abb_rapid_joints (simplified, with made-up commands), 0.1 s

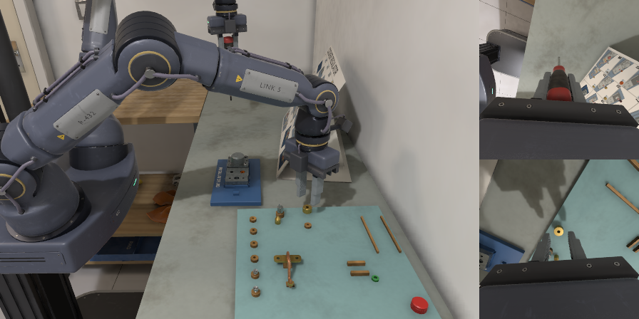R joints -11 58 2 59 -23 69 -16, 615 -103 907, 0 0 -100, 61 -79 0, 31. L joints 13 10 1 82 -20 83 96, 429 385 1102, 1 0 -100, 96 28 1, 29. Torso joints 505. Base. Camera 498 -761 1350, -4 88 -47, 100 2 -4
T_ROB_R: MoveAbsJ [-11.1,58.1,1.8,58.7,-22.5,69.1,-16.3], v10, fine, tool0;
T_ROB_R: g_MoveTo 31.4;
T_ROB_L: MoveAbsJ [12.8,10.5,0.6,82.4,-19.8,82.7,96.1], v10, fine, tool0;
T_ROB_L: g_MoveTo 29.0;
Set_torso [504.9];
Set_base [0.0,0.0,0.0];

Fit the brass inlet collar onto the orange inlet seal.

T_ROB_R: MoveAbsJ [-11.4,58.1,1.7,59.0,-22.8,68.7,-16.1], v20, fine, tool0;
T_ROB_L: g_MoveTo 1.4;
